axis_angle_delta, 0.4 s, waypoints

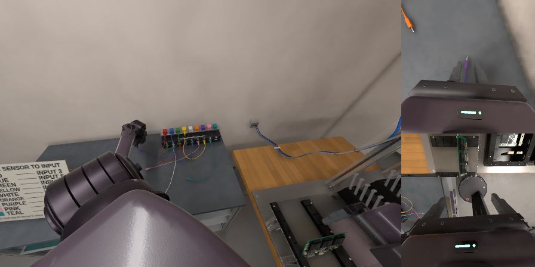R 325 -157 1248, 0 0 -100, -56 -83 0, 110. L 267 771 884, -13 35 -93, 94 35 0, 30. Base. Head 42 45. Camera 114 57 1593, 52 47 -71, 67 -74 0

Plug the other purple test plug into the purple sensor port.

right position: 0.0 0.0 0.0
left position: -0.2 -0.7 -4.9; rotation: 0.07 0.29 -0.95 1.3
base: 0.0 0.0 0.0
